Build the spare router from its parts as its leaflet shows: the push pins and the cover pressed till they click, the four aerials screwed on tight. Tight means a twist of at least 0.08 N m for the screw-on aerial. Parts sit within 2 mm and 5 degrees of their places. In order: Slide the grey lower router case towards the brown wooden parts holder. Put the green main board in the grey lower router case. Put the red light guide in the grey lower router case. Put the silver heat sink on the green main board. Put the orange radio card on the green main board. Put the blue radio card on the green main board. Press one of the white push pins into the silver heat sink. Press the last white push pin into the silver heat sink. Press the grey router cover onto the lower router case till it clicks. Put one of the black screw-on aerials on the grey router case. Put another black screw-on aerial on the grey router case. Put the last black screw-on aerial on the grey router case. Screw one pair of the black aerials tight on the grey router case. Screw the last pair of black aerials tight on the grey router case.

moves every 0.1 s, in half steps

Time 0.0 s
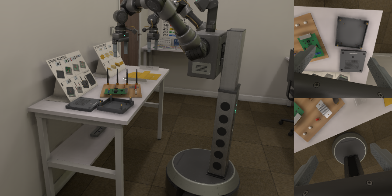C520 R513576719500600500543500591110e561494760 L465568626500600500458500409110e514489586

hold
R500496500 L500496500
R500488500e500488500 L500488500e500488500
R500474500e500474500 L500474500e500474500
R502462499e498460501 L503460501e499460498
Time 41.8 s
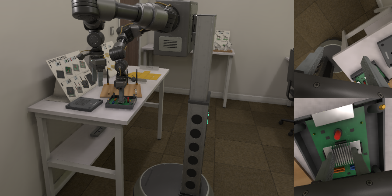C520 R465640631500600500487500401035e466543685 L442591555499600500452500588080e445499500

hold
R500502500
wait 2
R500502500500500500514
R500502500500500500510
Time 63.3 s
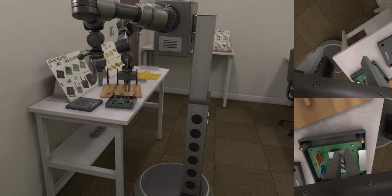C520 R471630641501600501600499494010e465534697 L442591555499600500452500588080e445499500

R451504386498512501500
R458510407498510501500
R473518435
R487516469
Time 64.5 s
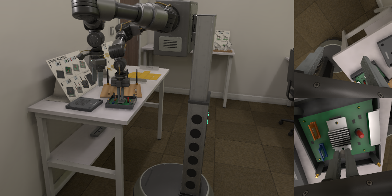C520 R464636624500600500599500488010e465539677 L442591555499600500452500588080e445499500

R500518500
R498514501
R500512500
R502512499
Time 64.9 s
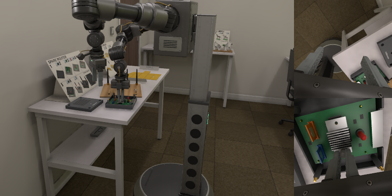C520 R464639624500600500599500489010e466541677 L442591555499600500452500588080e445499500

hold
hold
hold
R502508499
R502512499
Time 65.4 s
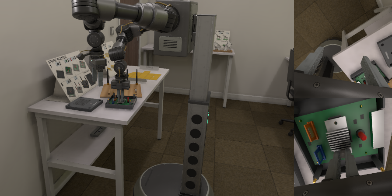C520 R464640624499600500599501489010e466542677 L442591555499600500452500588080e445499500

R502516499
R502516499
hold
hold
R502506499
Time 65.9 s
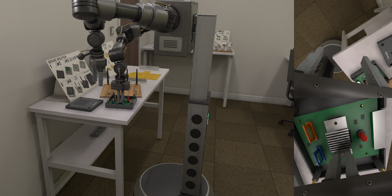C520 R464641624499600500599501489010e466542677 L442591555499600500452500588080e445499500

R502502499499500498515
R502500499499500498510
hold
hold
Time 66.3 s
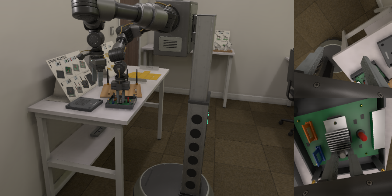C520 R464641623500600500599500489020e466542677 L442591555499600500452500588080e445499500

R501496502
R499474503
R502450508
R513446540500498500500
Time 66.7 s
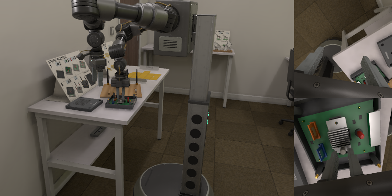C520 R464635625500600500599500489020e465539678 L442591555499600500452500588080e445499500

R528456580500494500510
R537474611500490500500
R540488623500490500500
R544498625500490500500
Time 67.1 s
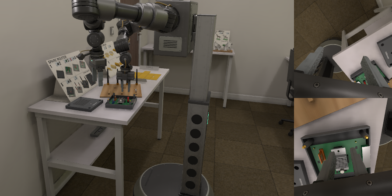C520 R471630645499600500600501495030e465535697 L442591555499600500452500588080e445499500

R543500624500490500500
R543500624501490497500
R542500622501490497500e546486616
R544502625502490499500e554482618
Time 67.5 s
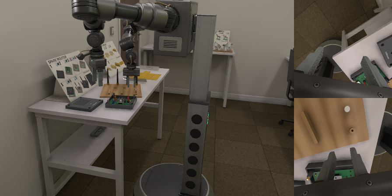C520 R479630669500600500600500502030e472533721 L442591555499600500452500588080e445499500

R542506617500490500500
R533516595500492500500
R522522563500494500500
R511518532
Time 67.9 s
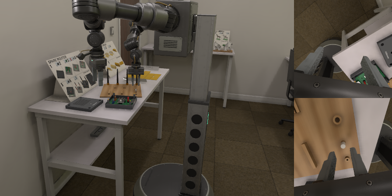C520 R485633686500600499600500507030e483533739 L442591556499600500452500588080e445499500

hold
R500502500
hold
hold
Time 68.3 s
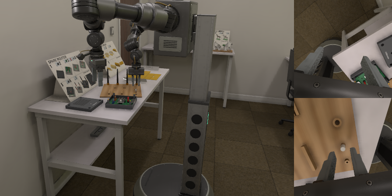C520 R485634687500600500600500507030e485533740 L442591555499600500452500588080e445499500

hold
R500516500
R500532500
R500542500
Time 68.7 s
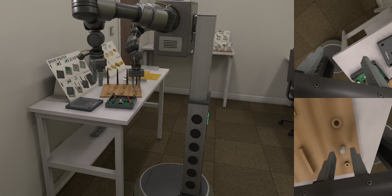C520 R485638687500600500600500507030e485536740 L442591555499600500452500588080e445499500

R498538501
R500526500500500500500
R500514500
R500504500
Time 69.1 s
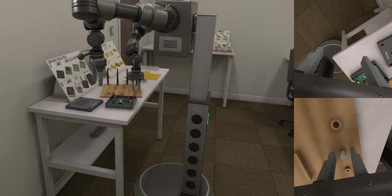C520 R485642687500600500600500507030e486540739 L442591555499600500452500588080e445499500

R500502500
hold
R500500500500500500470
hold
hold
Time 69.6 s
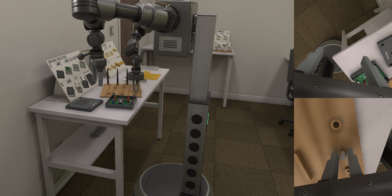C520 R485642687500600500600500507012e486540739 L442591555499600500452500588080e445499500

hold
hold
hold
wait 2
R498472492
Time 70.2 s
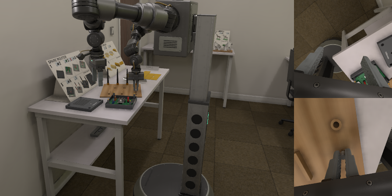C520 R485642687500600500600500507010e486540739 L442591555499600500452500588080e445499500

R490448476500502500500
R473446435500508500500
R458468396502512499500e425484399
R447486370502514499500e422500369
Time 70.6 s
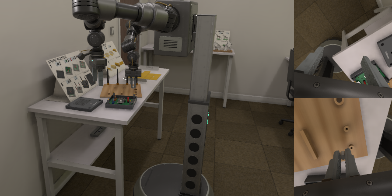C520 R479634673500600500600500501010e478535730 L442591555499600500452500588080e445499500

R444494365502514499500e435504367
R445498366500516500500e449508369
R451498373498514501500
R458500392498512501500
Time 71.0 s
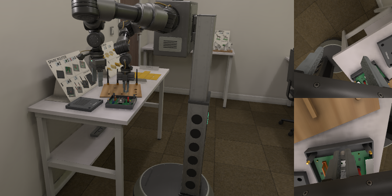C520 R469633647501600500600499492010e467536704 L442591555499600500452500588080e445499500

R467498416498510501500
R481500453
hold
hold
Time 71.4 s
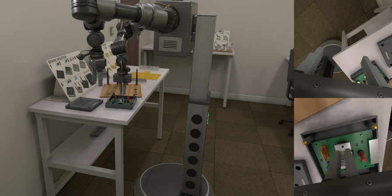C520 R466633639500600500599500488010e465537693 L442591555499600500452500588080e445499500

hold
hold
R500508500
R501518502503500501500
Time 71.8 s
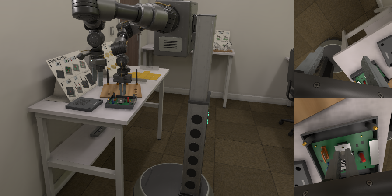C520 R466634639500600500599500488010e465537694 L442591555499600500452500588080e445499500

R501524502
R499520503
R501516502
R501514502
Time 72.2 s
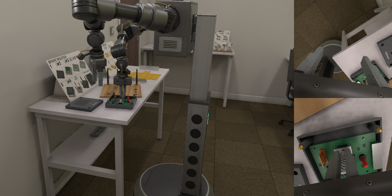C520 R466638639500600501599500488010e466540693 L442591555499600500452500588080e445499500

R500514500
R500512500
R500508500
hold
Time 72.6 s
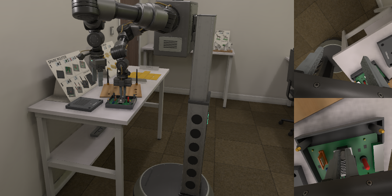C520 R466640639500600501599500488010e466542692 L442591555499600500452500588080e445499500

hold
hold
R500508500
R500512500
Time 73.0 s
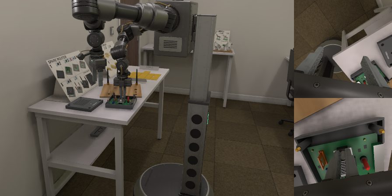C520 R466640639500600501599500488010e466542692 L442591555499600500452500588080e445499500

R500516500
R500516500
hold
hold
R500506500
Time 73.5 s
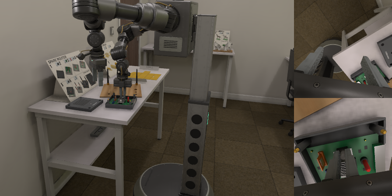C520 R466641639500600501599500488010e466542692 L443591555499600500452500588080e445499500

R500502500499502498515
R500500500499502498510
hold
hold
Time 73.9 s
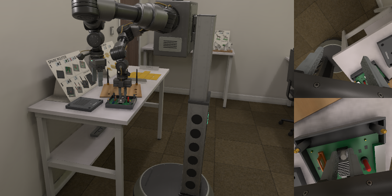C520 R465641639501600501599499487020e466543692 L442591555499600500452500588080e445499500

R501494502 L500500500500500500506
R500472500 L493506508
R497450499498508501500 L484514517
R490452498498534501500 L474524528
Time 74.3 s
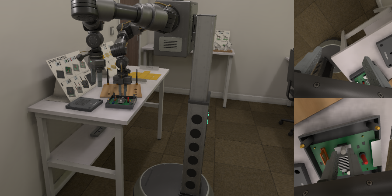C520 R465635639500600500599500484020e466539693 L440593557500600500452500588086e444499502

R482468500500560500540 L466530535
R476482496502580499540e495482494 L460534542
R471488496502588499540e495482489 L457536544
R469492495500594500540e496490493 L455538544
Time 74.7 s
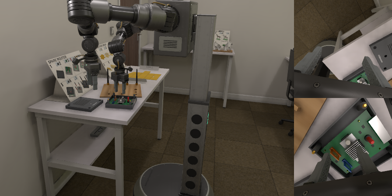C520 R460631638500600500577500436060e465536693 L432600565500600500452500588086e438503510

R471496496500598500533e496492493 L455540544
R470496497500600500500e497496490 L456540546
R470496497500600500500e500504491 L456538546
R471498496500600500500e499502489 L456538546
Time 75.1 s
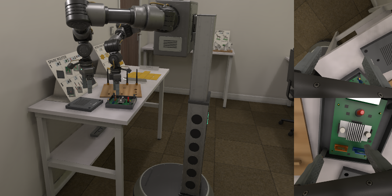C520 R455630638501600500520500402086e464536692 L424608574500600500452500588086e433508521

R471500494501602502500e498500487 L454538547
R469498495501602502500e499504489 L453538545
R469498495500600500500e502512490 L455538544
R470500497500600500500e500500491 L455540544
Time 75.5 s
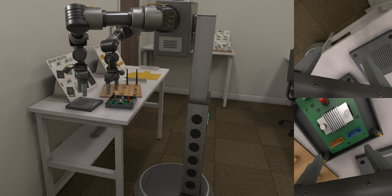C520 R448630637500600500453500412086e464537690 L414615583500600500452500588086e429513532

R469500495500600500500e500502487 L456538546
R469500495500600500500e502508490 L455538544
R471500494500600500500e502510486 L456538546
R471500494500600500500e500502487 L454540547
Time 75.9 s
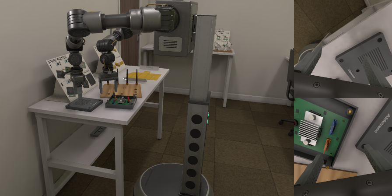C520 R443630636500600500408500460086e465538687 L405623592500600500452500588086e427519544

R471502496500600500500e500506482 L456538546
R470504497501602502500 L455540544
R470504497500602500500e501510479 L456538546
R469506495500600500500e502508477 L456540546
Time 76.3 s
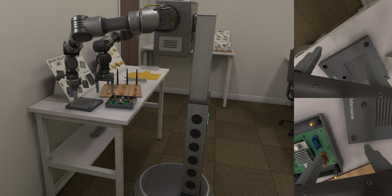C520 R437631635500600500404500527086e465539684 L397631600500600500452500588086e426525557

R469506495500600500500e503512474 L456538546
R471512494500600500500e506520472 L460534540
R471518496500596500500 L464530536500498500500
R479532497501572502500 L473524527
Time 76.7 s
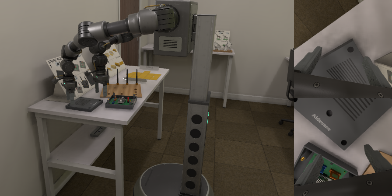C520 R431634634500600500440500580086e466542678 L389637608500600500451500587086e430533573

R488542499501544502500 L479518521
R496532500501518502500
L496502504
R500502500500500500500
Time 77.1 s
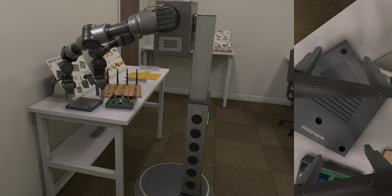C520 R430639634500600500451500587086e468546675 L387639610500600500451500587086e432537581

hold
hold
hold
R496510497 L497512499
R496524496 L497526499
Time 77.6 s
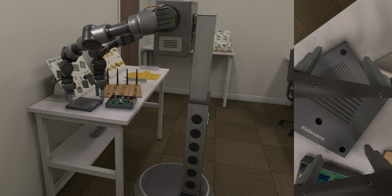C520 R429640634500600500451500587086e468547674 L387640610500600500451500587086e433538581

R498536496 L497538499
R498538501 L497538499
R500530500 L500530500501502502500
R500516500 L501516502
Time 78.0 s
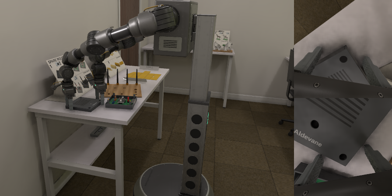C520 R429647633500600500451500587086e470550669 L386647610500600500452500587086e437545586

R500506500
L500502500
hold
R501500502500500500466 L500500500500500500466
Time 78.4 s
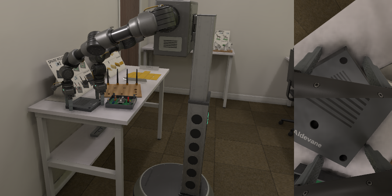C520 R429647633500600500451500587086e470551669 L386647610499600500452499588086e437546586

hold
R500498500
hold
hold
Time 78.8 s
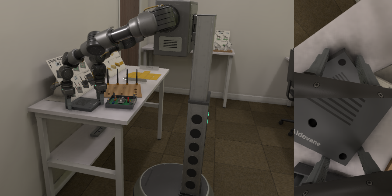C520 R430647634500600500451500587057e470551669 L385647609499600500451499587055e437546586

hold
hold
R496498496499500503493 L508502507501500497496
hold
hold
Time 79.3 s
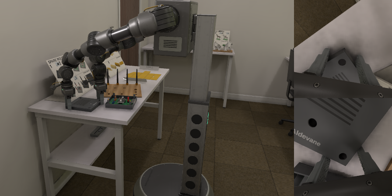C520 R430647634500600500451500587057e470551669 L385647609499600500451500587055e437546587

hold
hold
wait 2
R496476496 L510480506
R496452496 L510456506
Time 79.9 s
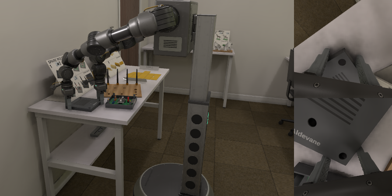C520 R430646634501600501452500587055e470550670 L385646609499600500451500587055e437545586

R496434497 L512436507
R505434497498498501500 L521436507501500497500
R521440501e484460548 L538444510501498497500
R536452505498496501500e484456553 L554454514
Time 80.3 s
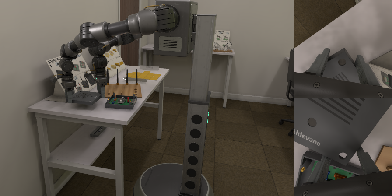C520 R432635635500600501451499587055e467545678 L388635609498600499450500587055e430533576

R548464507e486456554 L568466516503498496500e482460446
R555476508498494501500e491462549 L574476515503496496500e488470457
R559484507498494501500e495466545 L579486515503496496500
R560488508498494501500e496470538 L579492515503496496500
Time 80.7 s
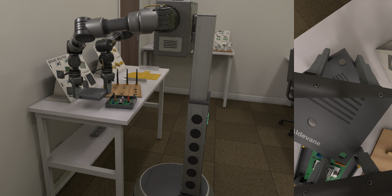C520 R443630637500600501449499586055e465537688 L399630610498600499448500585054e427527566

R560492508498494501500e499480534 L579496515
R558494509498494501500e502492530 L579498515503496496500
R559498507498494501500e501488524 L579500515
R560498508498494501500e499482521 L580498517501496497500
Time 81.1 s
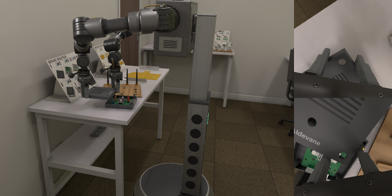C520 R455629640500600501446499584054e465535694 L412629612498600499445500584054e427527562

R560496508498494501500 L581498516501496497500
R560496508498494501500 L581500516503496496500
R560498508498494501500 L580500517503496496500
R560498508498494501500 L580500517
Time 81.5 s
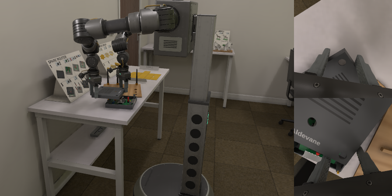C520 R468629643500600501443499582054e465534697 L426629613498600499442500582054e427529562

R560498508498494501500 L580498517503498496500
R557498507496494502500 L579498515503496496500
R555498508496494502500 L577500516503496496500
R549498505498494501500 L570500515
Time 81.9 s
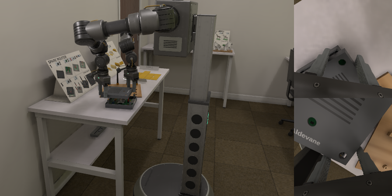C520 R480629646500600501440500580054e466537700 L439629615498600499440500580054e428531564

R531496500 L548498512
Re497494495 L527498509504500498500
hold
hold
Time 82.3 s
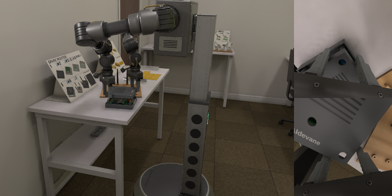C520 R485629647501600501439500579054e466537699 L444629615498600499439500579054e428533565

hold
R493510495 L507510510501502497500
R493522495 L507522510
R492530493 L507530510
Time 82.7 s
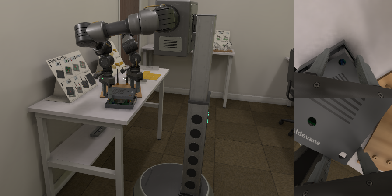C520 R485631647501600501439500579054e467539700 L444631615499600499439500579053e428534565

R492530493 L508530507
R494528492499500503507 L508530507
R494526492 L511528508
R495518494 L509518509
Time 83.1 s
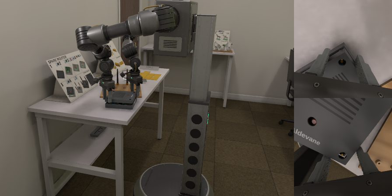C520 R485637647501600501439500580053e468543699 L444637615499600499439500579053e430538565

L509508509
hold
hold
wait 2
R493498490 L510500506
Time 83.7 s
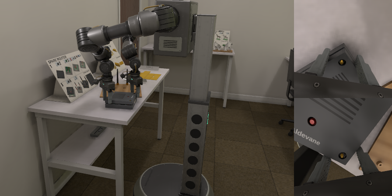C520 R485639647501600501440500580053e468544700 L444638616499600499439500580053e430539566

R493502490497500504500 L509504505
R493504490 L509506505
R493506490 L508508507
R492506493 L508508507
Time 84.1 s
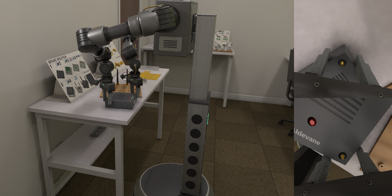C520 R485640647501600501440500580053e469545699 L444639615499600499439500580054e430540565

R492506493 L508508507
hold
hold
R492500493 L508502507e499496507
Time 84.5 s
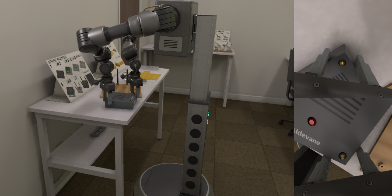C520 R485640647500600501440500580053e469546699 L444640615499600499440500580053e430540565

R492496493 L508498507
R492492493 L508494507
R492488493 L508490507
R494488492
